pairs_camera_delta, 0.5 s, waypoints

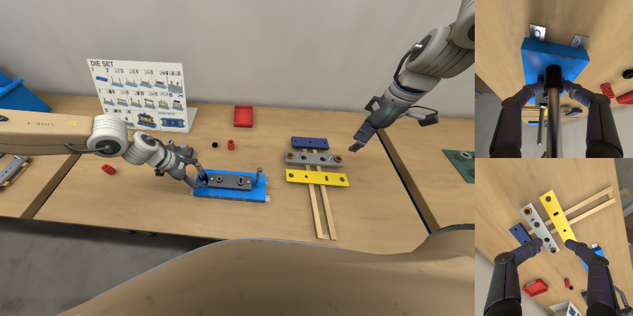R 347 -49 465, 0 55 84, -59 67 -44, 36, tips 0 -27 146, 0 26 147. L -128 71 586, 52 40 75, -16 -82 55, 26, tips 0 21 145, 0 -21 146. Base. Head -9 56. Camera 597, 0 -55 -83

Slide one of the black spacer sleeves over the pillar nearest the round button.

R: position x=-1 y=+0 z=+0 grip=+1 thumb thumb_x=+0 thumb_y=+0 thumb_z=+0 index index_x=+0 index_y=+1 index_z=+0 | L: position x=+1 y=+1 z=+1 rotation rx=+0.5 ry=-0.6 rz=-0.3 grip=+18 thumb thumb_x=+0 thumb_y=+9 thumb_z=+0 index index_x=+0 index_y=-9 index_z=+0 | base forward=+0 left=-1 turn_left=-0.1
